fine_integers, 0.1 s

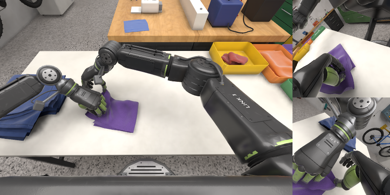R 453 230 61, 1 3 -100, 12 99 3, 50, tips 15 14 124, 21 79 125, 4 79 125, -12 80 121, -27 82 110. L 349 218 18, -2 -6 -100, 24 97 -6, 4, tips 16 -40 122, 21 -56 125, 4 -61 124, -12 -57 122, -27 -58 109. Base. Head 0 55. Camera 94 3 508, 57 0 -82, 0 -100 0
45313,22982,6062,1961,31264,495,5029,1498,1395,12401,2122,7938,12528,386,7912,12529,-1247,7989,12144,-2737,8164,10965,34861,21755,1836,-3868,-31027,926,392,1582,-3968,12241,2096,-5646,12468,410,-6074,12419,-1223,-5673,12197,-2731,-5822,10937,0,0,0,-12,9614

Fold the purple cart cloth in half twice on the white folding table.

45313,22981,6064,1958,31263,492,5047,1492,1379,12401,2119,7957,12529,394,7907,12536,-1259,7938,12149,-2731,8183,10962,34864,21769,1818,-3863,-31026,919,797,1482,-3667,12341,2096,-5746,12468,410,-6088,12520,-1221,-5524,12109,-2731,-5713,10937,-13,-1,1,-16,9613
